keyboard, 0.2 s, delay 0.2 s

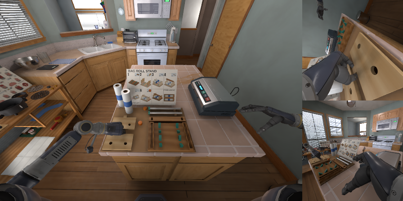R 499 409 311, -77 64 -2, -36 -41 84, 96, tips 15 -12 123, 20 103 125, 4 106 125, -13 106 122, -29 104 102. L -199 597 361, 5 87 50, -100 4 4, 9, tips 13 -30 124, 16 -63 125, 6 -44 64, -9 -41 58, -21 -41 52. Base. Head 0 41. Camera 1533, 0 66 75, 100 0 0

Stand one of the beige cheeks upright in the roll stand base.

L> r16 s4 k3 x9
